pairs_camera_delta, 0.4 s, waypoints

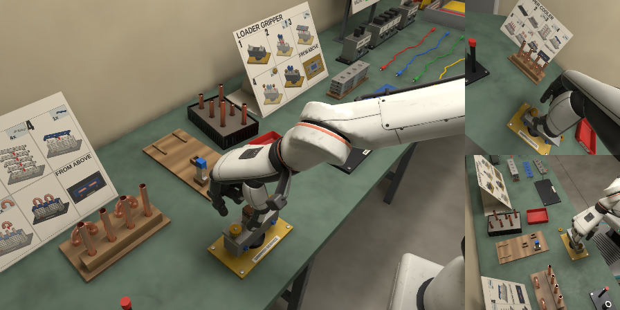R 10 125 736, -1 75 66, -84 -37 41, 27, tips 21 33 176, 22 101 178, 9 62 105, -14 57 94, -30 55 84. Base. Camera 724, 1 -75 -66

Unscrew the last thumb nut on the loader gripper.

position x=+0 y=+11 z=+10 rotation rx=-0.3 ry=+11.6 rz=+9.6 grip=-7 thumb thumb_x=+0 thumb_y=+5 thumb_z=-1 index index_x=+1 index_y=-7 index_z=-1 middle middle_x=+0 middle_y=+0 middle_z=+0 ring ring_x=+0 ring_y=+0 ring_z=-1 little little_x=+1 little_y=+0 little_z=+0 | base forward=+0 left=+0 turn_left=+0.0
